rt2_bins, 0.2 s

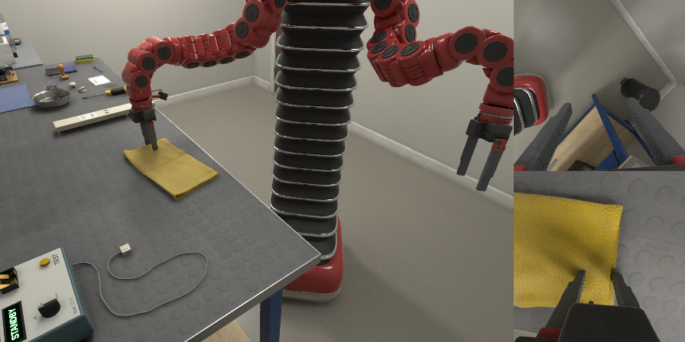R 329 -551 918, 0 0 -100, -61 -79 0, 40. L 542 370 1033, 24 -7 -97, 97 7 23, 80. Camera 1235 -33 1496, -80 -13 -58, -16 99 0

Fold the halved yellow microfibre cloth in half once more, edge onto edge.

0 129 129 128 129 127 128 153 128 128 128 128 128 128 0
